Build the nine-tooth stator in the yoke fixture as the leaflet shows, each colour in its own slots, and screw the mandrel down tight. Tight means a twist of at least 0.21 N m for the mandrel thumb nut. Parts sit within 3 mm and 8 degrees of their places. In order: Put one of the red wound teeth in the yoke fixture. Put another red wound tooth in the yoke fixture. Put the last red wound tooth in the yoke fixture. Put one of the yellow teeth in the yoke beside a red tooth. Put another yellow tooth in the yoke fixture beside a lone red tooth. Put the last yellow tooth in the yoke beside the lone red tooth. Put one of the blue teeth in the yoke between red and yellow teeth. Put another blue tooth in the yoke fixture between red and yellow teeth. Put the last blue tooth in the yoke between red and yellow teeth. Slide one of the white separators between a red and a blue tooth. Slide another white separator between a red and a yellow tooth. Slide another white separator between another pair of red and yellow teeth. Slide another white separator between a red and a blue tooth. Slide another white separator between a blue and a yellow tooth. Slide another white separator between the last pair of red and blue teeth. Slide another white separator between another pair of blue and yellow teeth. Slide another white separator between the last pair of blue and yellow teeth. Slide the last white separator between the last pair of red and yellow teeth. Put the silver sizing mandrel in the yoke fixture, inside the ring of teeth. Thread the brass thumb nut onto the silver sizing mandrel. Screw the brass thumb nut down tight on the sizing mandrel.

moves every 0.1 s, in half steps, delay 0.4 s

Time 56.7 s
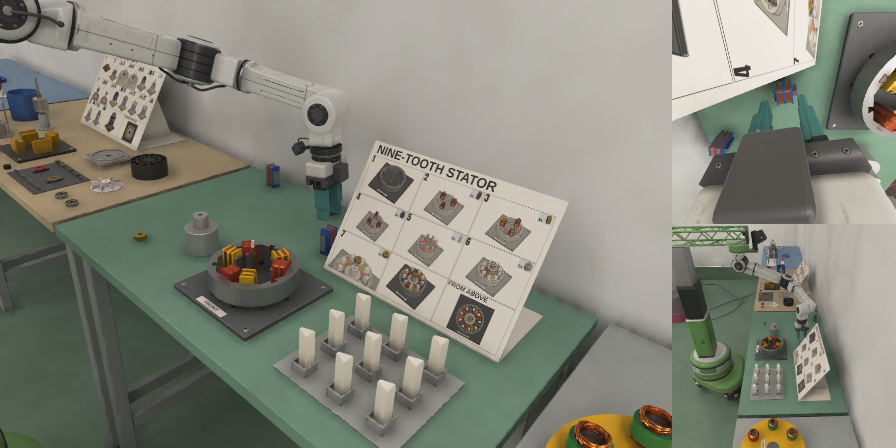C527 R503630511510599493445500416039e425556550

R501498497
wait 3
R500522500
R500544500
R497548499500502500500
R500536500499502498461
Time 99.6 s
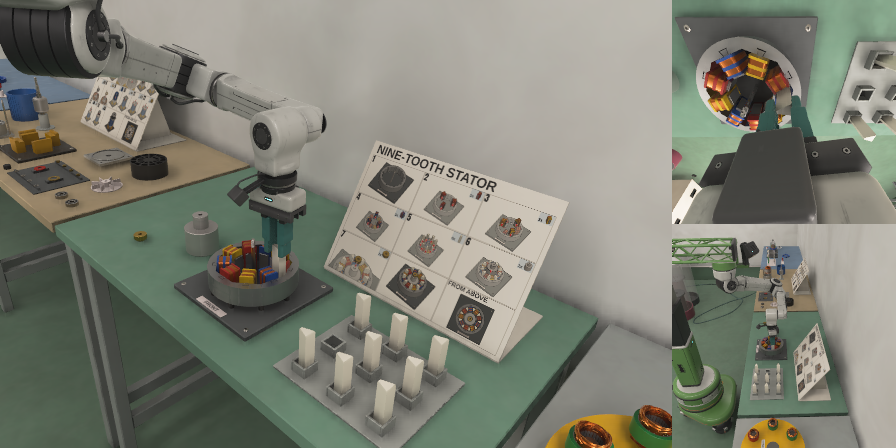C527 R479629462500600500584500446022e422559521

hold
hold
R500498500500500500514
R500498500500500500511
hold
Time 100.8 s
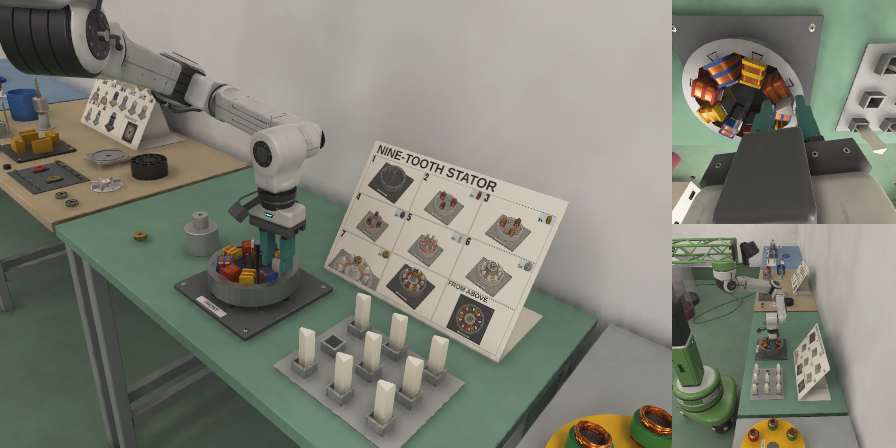C527 R478634462500600500584500446033e422561520

R569458456500510500500e593484482
R588478445500512500500e611496466
R598494438500512500500e614504452
R602498436500514500500e611502444
R599502440500514500500e600500442
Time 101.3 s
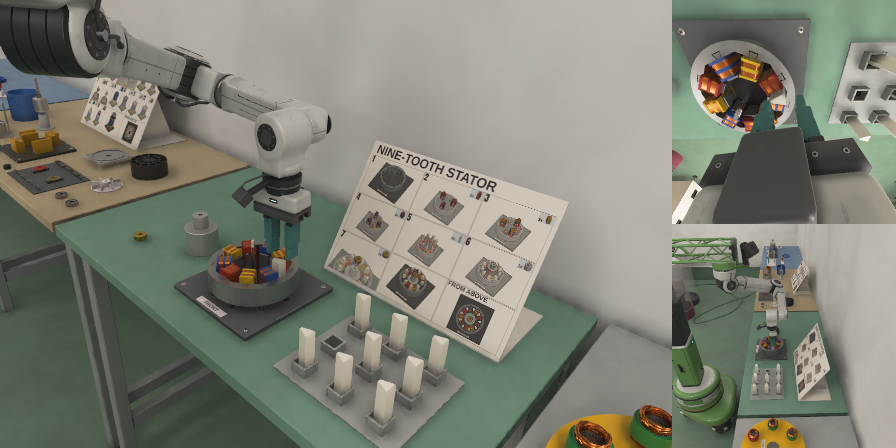C527 R484624459500600500582500443033e433556520

R592508444500512500500e588502440
R572516457499510498500
R542528473
R520526490
R505514497
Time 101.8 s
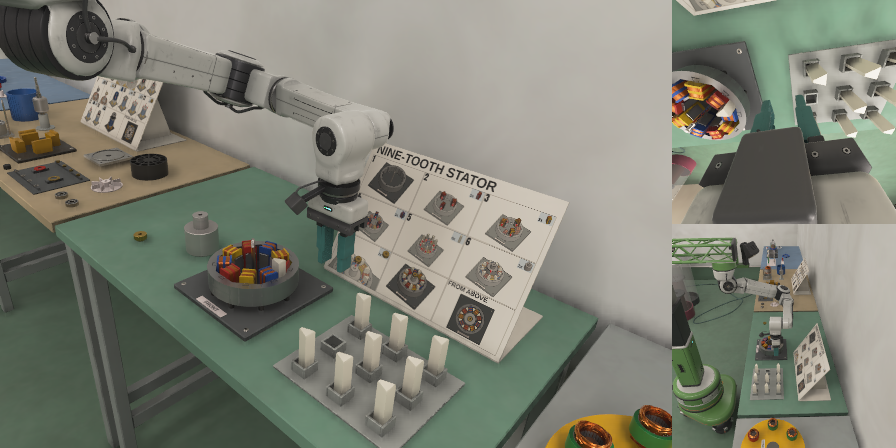C527 R510622443499600500575501434033e461557505

hold
hold
hold
hold
R500518500
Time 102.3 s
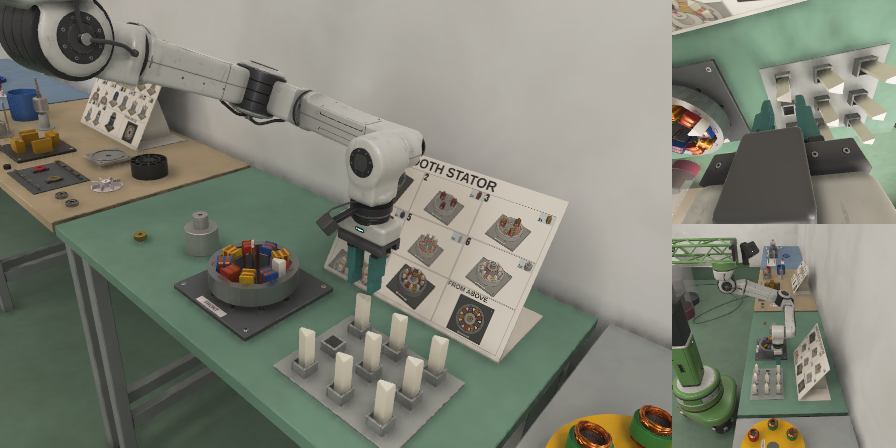C527 R518627438500600500573500431033e465559501

R500538500
R500542500
R500534500500502500467
R500518500
R498506501
R498500501e503494501
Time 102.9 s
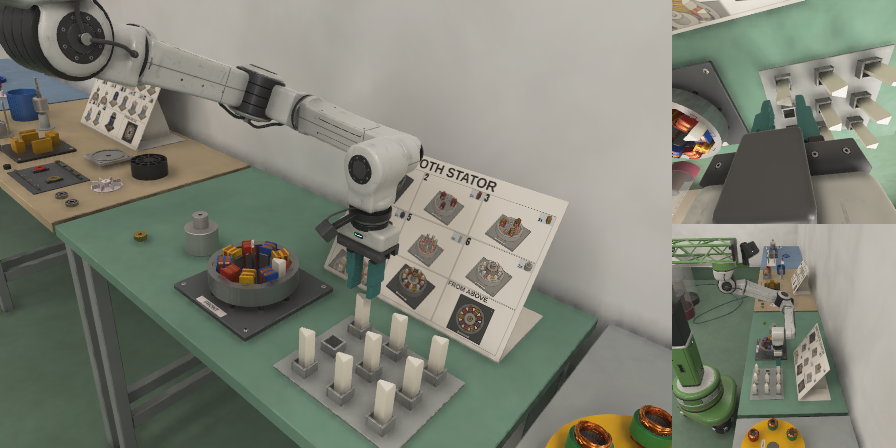C527 R518632438500600500573500431033e464563500

hold
hold
hold
hold
hold
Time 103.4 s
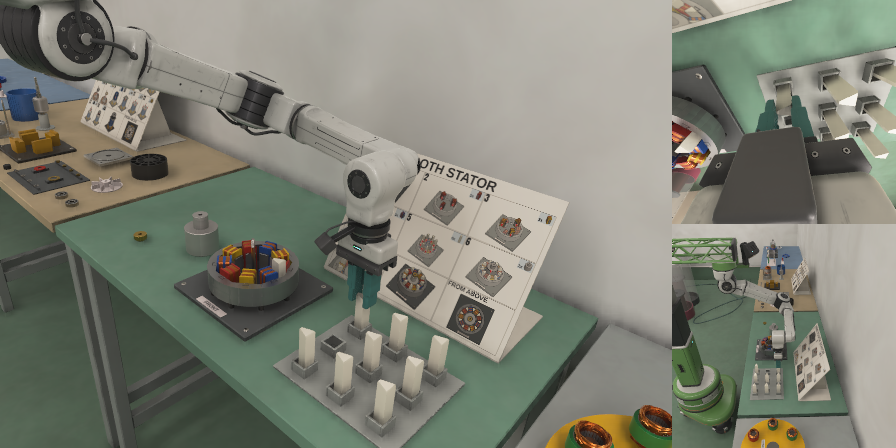C527 R518636438500600500572500431022e464563499

hold
R500502500
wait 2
R500472500
R498442501
R495414503500496500500e505456516
R488404510500492500500e501450521
R469406529500478500500e477456535
R445422551501462502500e448468552
R423448570501448502500e418486561
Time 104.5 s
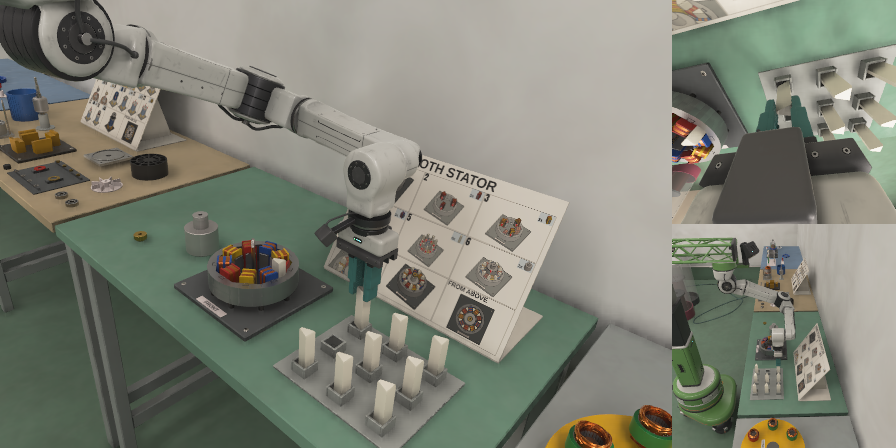C527 R518628438500600500572500431022e464558502

R409474581500438500500e391500564
R402492588500434500500e370510560
R401500591499434503500e361514550
R409510584499438503500e364518536
R420522572501446502500e376520521
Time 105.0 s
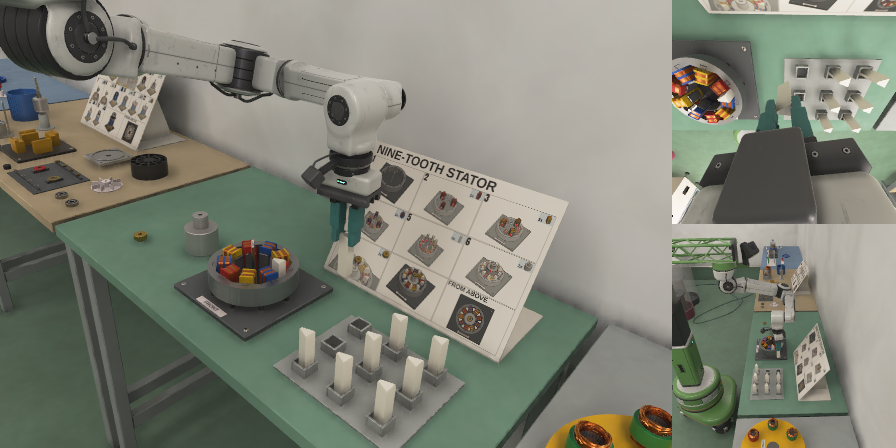C527 R505609450501600500590499457022e448552515

R451538543501466502500e422522507
R482544516
R498532504500498500500
hold
hold
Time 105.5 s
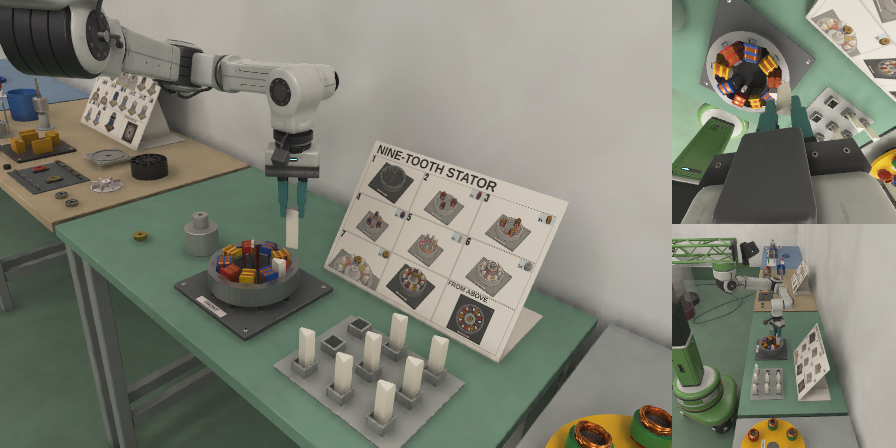C527 R482611471500600500600500510022e416556523

hold
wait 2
R501504497
R501510497
R500520500
R498526501
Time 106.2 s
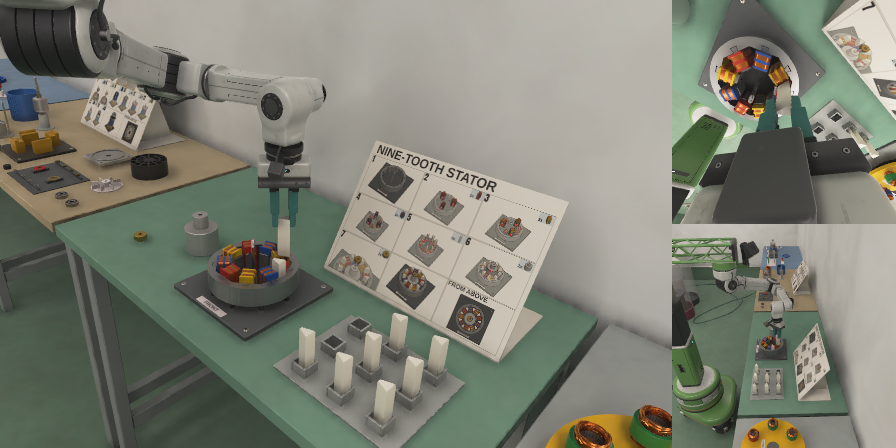C527 R481616472500600500599500512022e415558522

R500538500
R500546500
R500550500e497520492
R500548500e497518492
R499540498e500514493
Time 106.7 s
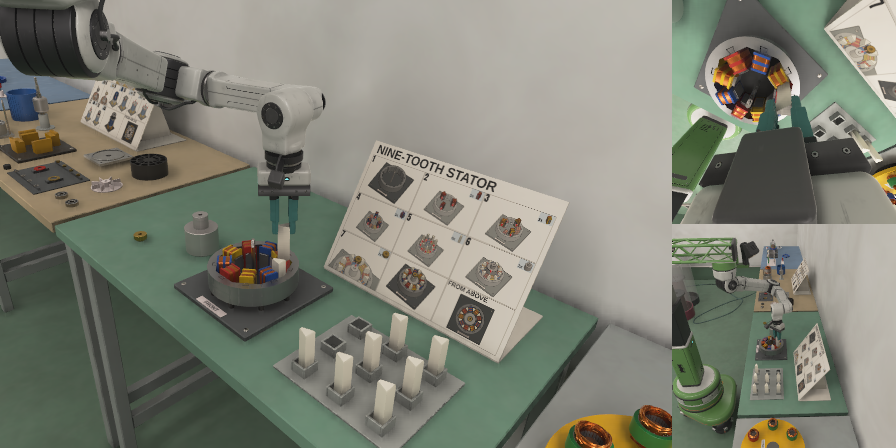C527 R481622472500600500599500512022e414562521

R499526498e498512494
R500512500
hold
hold
R500500500500500500515
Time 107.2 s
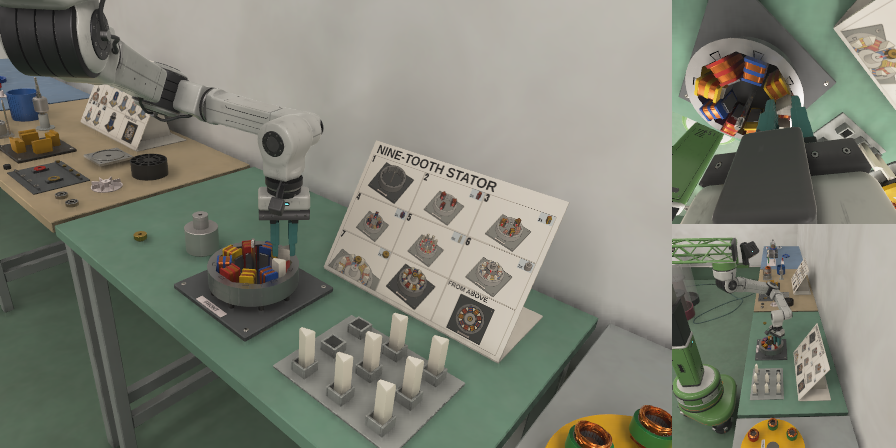C527 R481634472500600500599500512022e413566519

R500500500500500500511
hold
hold
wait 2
R499486498
R499464498
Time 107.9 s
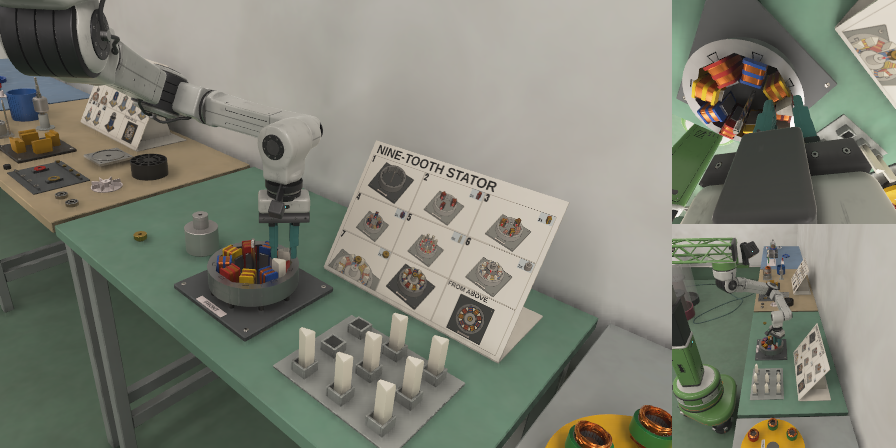C527 R481634472500600500599500512033e413567519

R504448481500508500500
R511446450500522500500
R519458417500534500500e586484493
R524478395500544500500e609494478
R526494384500550500500e620504462
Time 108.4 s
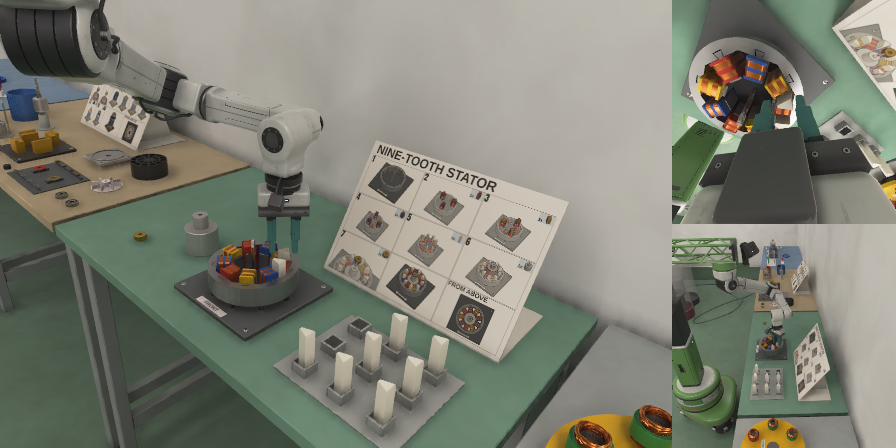C527 R481628471500600500599500510033e414565520

R526500380500552500500e622508449
R526500380500550500500e621508440
R526500380500550500500e617506431
R525502385500548500500e607504423
R523506391500546500500e593504422
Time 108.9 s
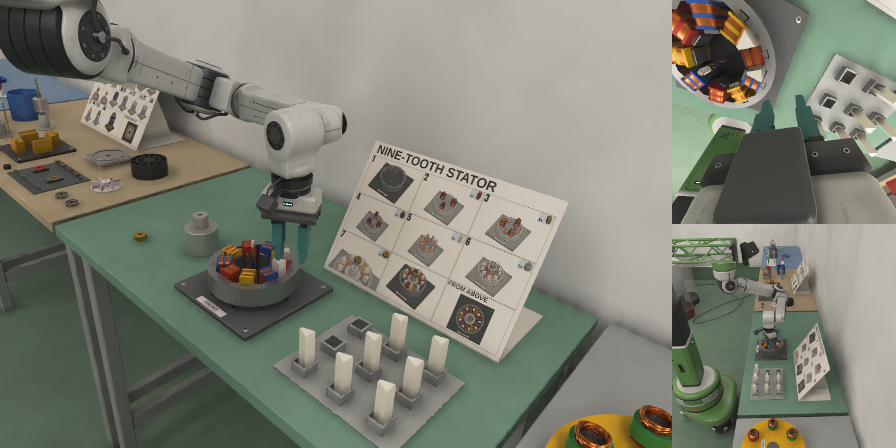C527 R487622444500600500596500471033e442564513

R518516416500536500500e565508435
R511528450499522498500e534510460
R505526478499510498500e509512485
hold
hold
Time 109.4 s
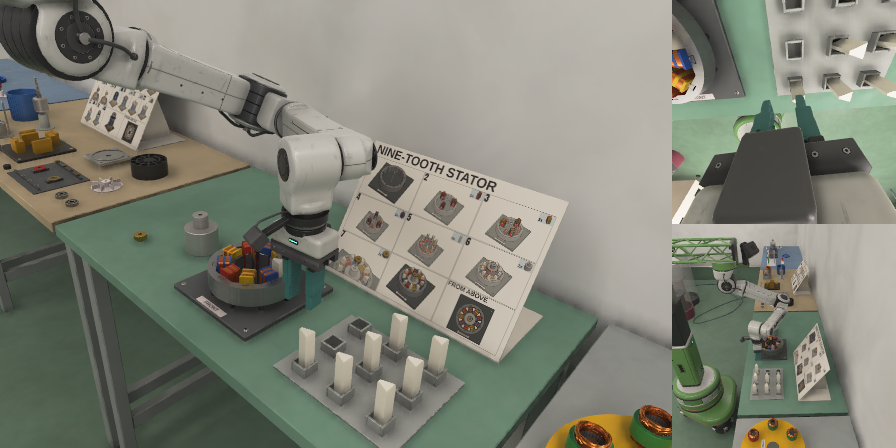C527 R494625414500600501574501433033e469565494

hold
R500500500
R500504500
R500520500
R500536500
R498538501
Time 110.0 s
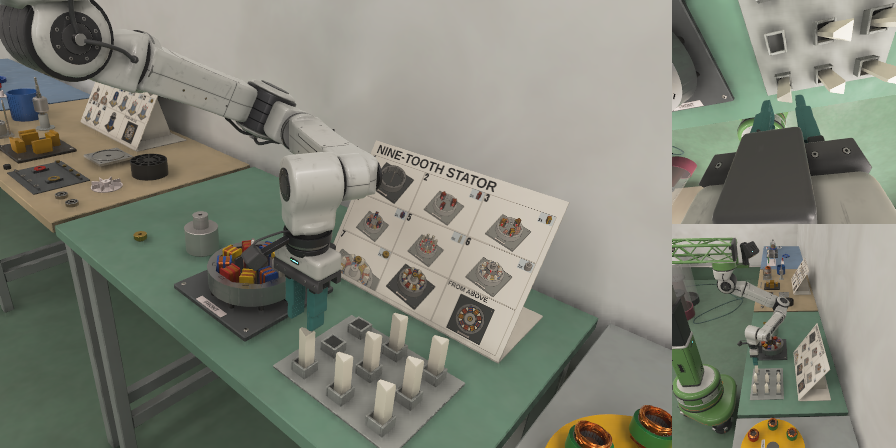C527 R494627413500600500572500431033e470567492

R498532501500500500467
R500520500
hold
hold
hold
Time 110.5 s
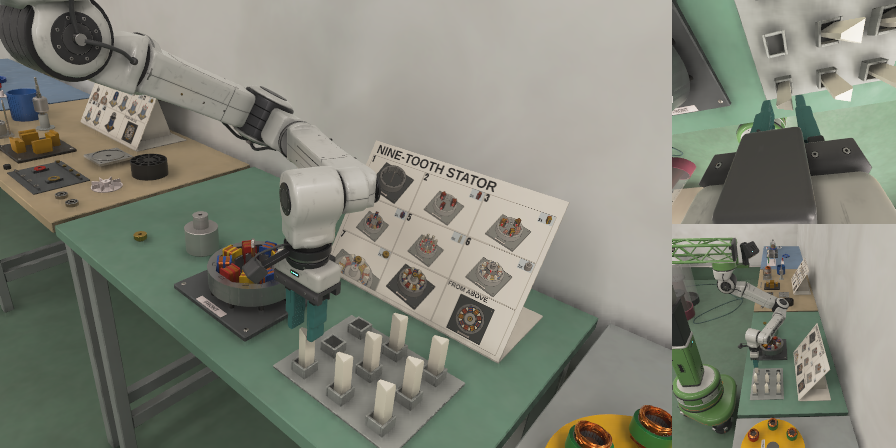C527 R494634413500600500572500431033e468571491

hold
hold
hold
R500472500e508482505
R500442500e514468508
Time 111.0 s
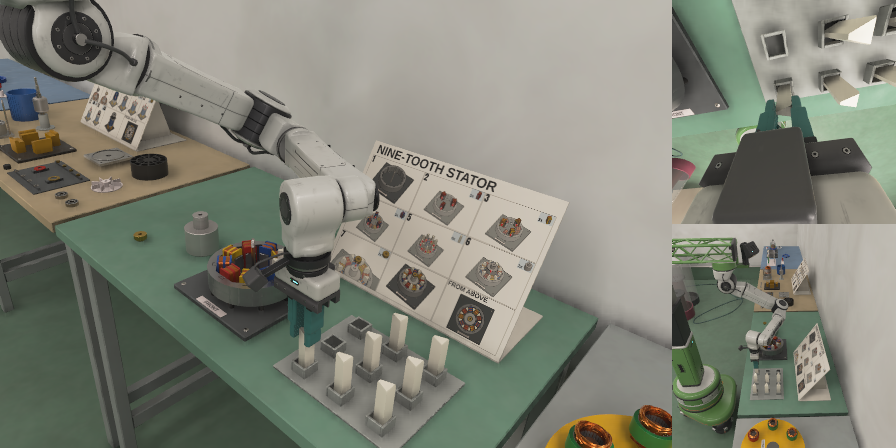C527 R494636413500600500573500431022e468571491

R495418508500506500500e514458515
R486410518498514501500e504452526
R467416542500534500500
R449432565501552502500
R434460587501568502500
R424482597501578502500e406446590
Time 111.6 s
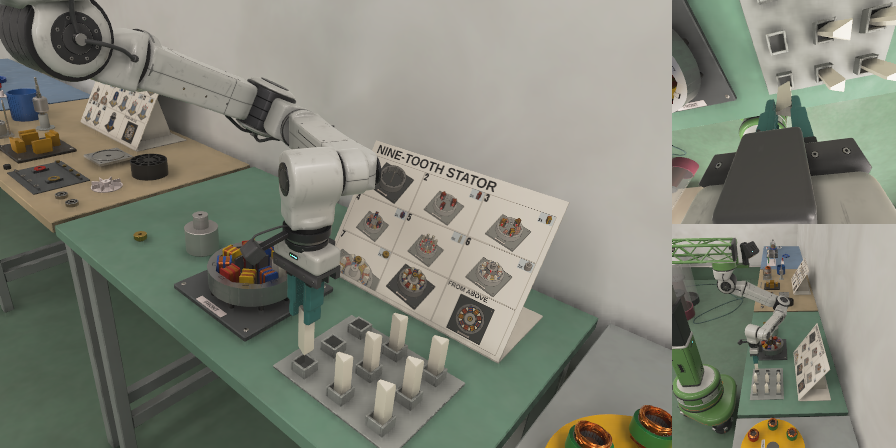C527 R493621415500600500569500428022e470563494

R419494603501582502500e385440591
R419498603501582502500e367438586
R422504601501578502500e361438569
R429510590501572502500e368442550
R451522561500552500500e404464527
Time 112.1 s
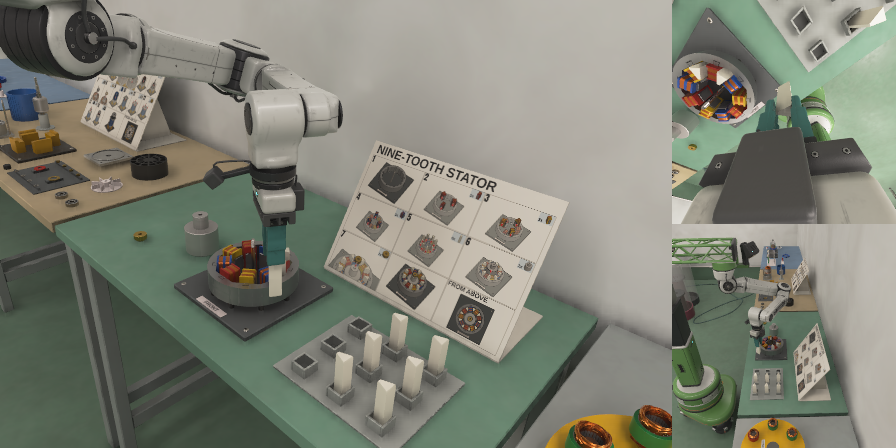C527 R476611437501600500514500401022e450548515

R474530533500528500500
R490522514501512502500
hold
R500500500500500500500
hold
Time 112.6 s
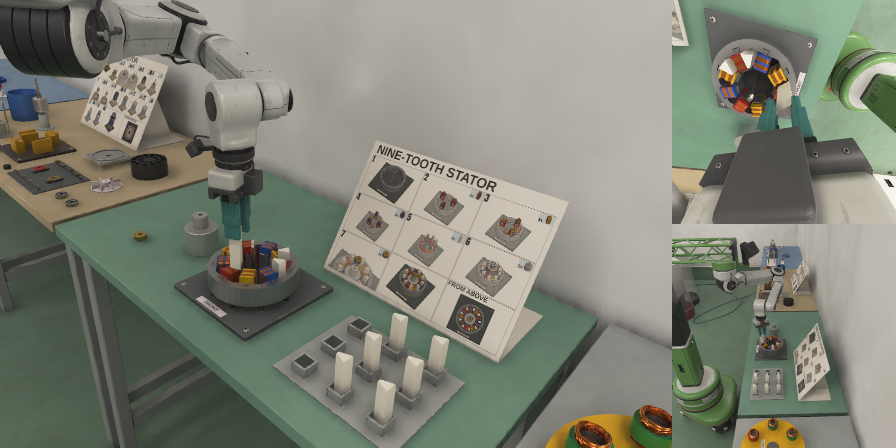C527 R460615456500600500462500407022e421537526

hold
R502504499
R502510499
R500518500
R500526500
